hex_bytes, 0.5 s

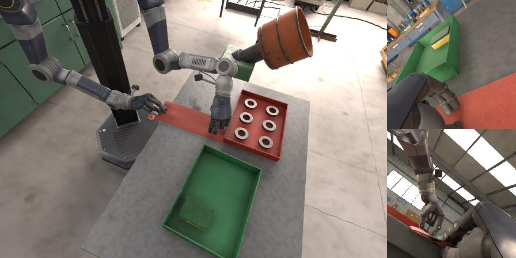R -83 651 547, 86 37 -34, 34 -93 -14, 0, tips 16 36 126, 26 50 126, 7 52 127, -10 41 58, -21 41 52. L 126 643 461, -2 99 -17, 11 17 98, 16, tips 15 -31 124, 24 -62 125, 6 -63 125, -10 -40 66, -22 -39 60. Camera 1511, 6 82 57, 100 -7 0

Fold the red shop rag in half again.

800800800800800800FFF8008008008008008008008008007F881F7ED800800800800800800800800800CD1800800800800800800800800800800800800800800800
